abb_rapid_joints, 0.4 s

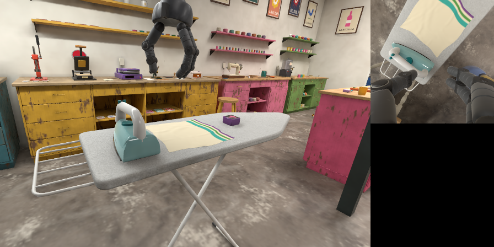R joints -14 135 -8 103 -48 35 -48, 640 -682 1140, 7 2 -100, -98 19 -6, 69, tips 0 -47 176, 15 45 178, -15 45 178. Torso joints 688. Camera 478 -129 1167, 17 -93 -31, -98 -20 5
MoveAbsJ [-13.8,135.1,-8.2,103.2,-48.5,35.1,-48.5], vmax, fine, tool0;
g_MoveTo 69.1;
Set_thumb [0.0,-46.7,176.4];
Set_index [15.2,44.8,178.0];
Set_middle [-15.2,44.9,178.0];
Set_torso [687.6];

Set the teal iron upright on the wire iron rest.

MoveAbsJ [-17.8,135.1,-5.6,98.7,-47.8,36.8,-66.7], vmax, fine, tool0;
g_MoveTo 69.9;
Set_thumb [0.0,-46.6,176.8];
Set_index [15.2,45.3,178.1];
Set_middle [-15.2,45.3,178.1];
